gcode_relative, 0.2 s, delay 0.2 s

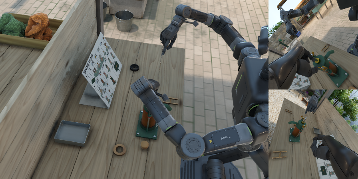R 448 -309 1102, 5 7 -100, 53 84 9, 0, tips 33 78 94, 29 110 121, 5 40 64, -10 38 58, -22 38 55. L 493 58 1067, 0 -16 -99, 33 93 -15, 9, tips 15 -30 125, 15 -64 125, 6 -44 74, -10 -40 66, -21 -39 59. Base. Camera 492 947 2000, 7 -70 -71, -99 -16 6

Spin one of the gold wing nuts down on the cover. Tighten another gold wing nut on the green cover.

T2 G91 G1 X-0.9 Y2.3 Z1.0 A0.6 B0.4 C7.1 S8.8
